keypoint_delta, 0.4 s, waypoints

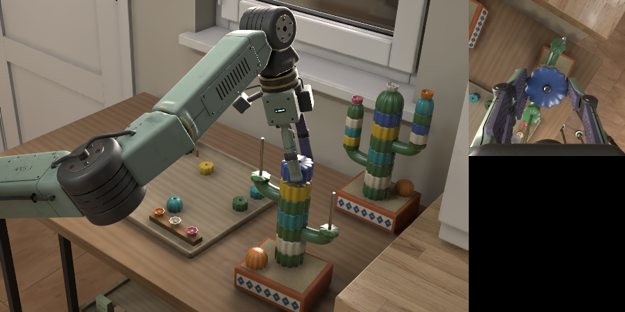R 125 589 993, 26 96 -6, -19 -1 -98, 54. Base. Camera 860, 1 50 86, 100 -3 0

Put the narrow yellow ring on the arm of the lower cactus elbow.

R500506500503500515497500485
